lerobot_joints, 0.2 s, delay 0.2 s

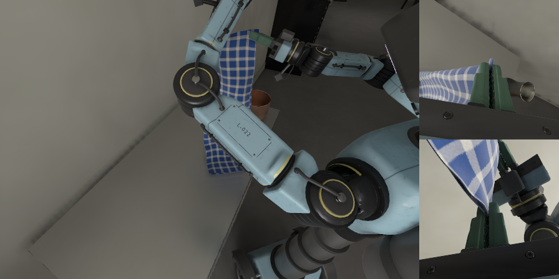R joints 93 13 -78 102 -2 -40 -87, 507 156 534, 65 72 24, -75 65 8, 3. L joints 113 36 -80 77 64 -102 -83, 592 300 499, 57 32 -76, 78 -51 37, 3. Torso joints 401. Camera -74 482 743, 65 -20 -73, -30 -96 -1
{"right_j1.pos": 92.8, "right_j2.pos": 13.2, "right_j3.pos": -78.1, "right_j4.pos": 101.8, "right_j5.pos": -2.5, "right_j6.pos": -40.4, "right_j7.pos": -87.1, "right_grip.pos": 3, "left_j1.pos": 113.3, "left_j2.pos": 35.8, "left_j3.pos": -79.7, "left_j4.pos": 77.1, "left_j5.pos": 64.3, "left_j6.pos": -101.9, "left_j7.pos": -83.4, "left_grip.pos": 3, "t1.pos": 400.9}

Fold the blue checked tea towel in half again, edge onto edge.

{"right_j1.pos": 89.7, "right_j2.pos": 14.9, "right_j3.pos": -77.5, "right_j4.pos": 96.8, "right_j5.pos": -5.2, "right_j6.pos": -31.2, "right_j7.pos": -85.8, "right_grip.pos": 0, "left_j1.pos": 111.3, "left_j2.pos": 33.7, "left_j3.pos": -79.9, "left_j4.pos": 73.7, "left_j5.pos": 62.7, "left_j6.pos": -100.9, "left_j7.pos": -77.7, "left_grip.pos": 0, "t1.pos": 400.9}
